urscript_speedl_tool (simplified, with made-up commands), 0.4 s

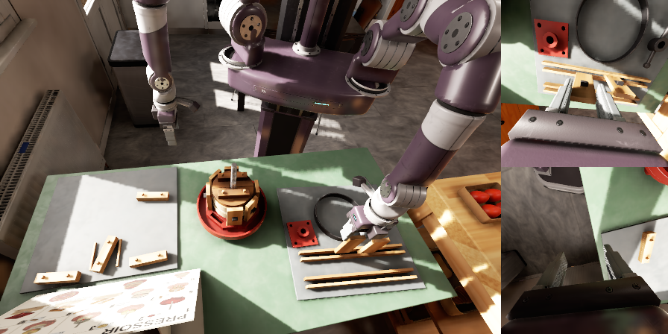R -216 628 603, 0 100 0, 11 0 -99, 70. L 337 611 253, 0 100 0, 100 0 9, 45. Base. Camera 760, 7 80 60, 100 -9 0

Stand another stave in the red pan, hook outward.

right: speedl(in_tool([0.001, 0.000, 0.000, 0.00, 0.00, 0.00]), a=5)
right: rq_move(66)
left: speedl(in_tool([0.041, -0.042, -0.012, 0.00, 0.00, 0.11]), a=5)
left: rq_move(160)
set_base([0.000, 0.000, 0.000])
